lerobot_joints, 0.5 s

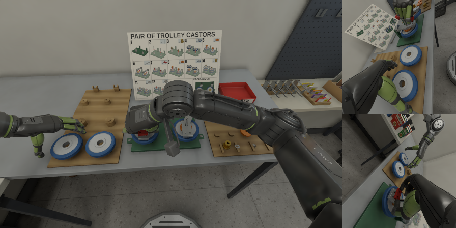R joints 68 16 -69 116 60 -73 -8, 379 95 89, 35 2 -94, -8 100 0, 16, tips 17 25 107, 17 67 108, 6 44 67, -10 42 60, -22 41 54. L joints 119 101 -120 120 102 -57 -30, 355 365 60, 1 0 -100, -69 72 -1, 96, tips 15 19 119, 21 -113 120, 4 -114 121, -12 -114 117, -28 -111 97. Torso joints 381. Base. Head 0 48. Camera 100 3 490, 67 0 -74, 0 -100 0
{"right_j1.pos": 68.4, "right_j2.pos": 16.1, "right_j3.pos": -69.0, "right_j4.pos": 116.2, "right_j5.pos": 60.3, "right_j6.pos": -73.5, "right_j7.pos": -8.5, "right_grip.pos": 17, "right_thumb_x.pos": 17.3, "right_thumb_y.pos": 24.6, "right_thumb_z.pos": 106.7, "right_index_x.pos": 17.1, "right_index_y.pos": 67.5, "right_index_z.pos": 107.8, "right_middle_x.pos": 6.3, "right_middle_y.pos": 44.2, "right_middle_z.pos": 67.4, "right_ring_x.pos": -9.7, "right_ring_y.pos": 41.8, "right_ring_z.pos": 60.0, "right_little_x.pos": -21.6, "right_little_y.pos": 40.8, "right_little_z.pos": 54.3, "left_j1.pos": 118.5, "left_j2.pos": 100.5, "left_j3.pos": -119.9, "left_j4.pos": 120.2, "left_j5.pos": 102.1, "left_j6.pos": -57.2, "left_j7.pos": -30.4, "left_grip.pos": 100, "left_thumb_x.pos": 14.9, "left_thumb_y.pos": 19.2, "left_thumb_z.pos": 119.2, "left_index_x.pos": 20.9, "left_index_y.pos": -113.2, "left_index_z.pos": 120.0, "left_middle_x.pos": 4.3, "left_middle_y.pos": -113.8, "left_middle_z.pos": 121.3, "left_ring_x.pos": -12.5, "left_ring_y.pos": -114.4, "left_ring_z.pos": 117.3, "left_little_x.pos": -28.1, "left_little_y.pos": -111.4, "left_little_z.pos": 97.3, "t1.pos": 381.0, "forward.pos": 0.0, "left.pos": 0.0, "turn_left.pos": 0.0, "pan.pos": 0.1, "tilt.pos": 48.1}

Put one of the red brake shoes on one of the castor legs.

{"right_j1.pos": 67.8, "right_j2.pos": 16.2, "right_j3.pos": -68.8, "right_j4.pos": 115.1, "right_j5.pos": 62.3, "right_j6.pos": -73.0, "right_j7.pos": -9.6, "right_grip.pos": 14, "right_thumb_x.pos": 17.2, "right_thumb_y.pos": 25.7, "right_thumb_z.pos": 105.8, "right_index_x.pos": 17.1, "right_index_y.pos": 64.4, "right_index_z.pos": 106.8, "right_middle_x.pos": 6.3, "right_middle_y.pos": 44.2, "right_middle_z.pos": 67.5, "right_ring_x.pos": -9.7, "right_ring_y.pos": 41.8, "right_ring_z.pos": 60.1, "right_little_x.pos": -21.4, "right_little_y.pos": 40.8, "right_little_z.pos": 54.3, "left_j1.pos": 118.5, "left_j2.pos": 100.5, "left_j3.pos": -119.9, "left_j4.pos": 120.2, "left_j5.pos": 102.1, "left_j6.pos": -57.2, "left_j7.pos": -30.4, "left_grip.pos": 100, "left_thumb_x.pos": 15.0, "left_thumb_y.pos": 19.5, "left_thumb_z.pos": 119.1, "left_index_x.pos": 20.9, "left_index_y.pos": -113.2, "left_index_z.pos": 120.1, "left_middle_x.pos": 4.3, "left_middle_y.pos": -114.0, "left_middle_z.pos": 121.3, "left_ring_x.pos": -12.5, "left_ring_y.pos": -114.4, "left_ring_z.pos": 117.4, "left_little_x.pos": -28.5, "left_little_y.pos": -111.1, "left_little_z.pos": 97.7, "t1.pos": 381.0, "forward.pos": 0.0, "left.pos": -0.1, "turn_left.pos": 0.0, "pan.pos": 0.2, "tilt.pos": 48.0}
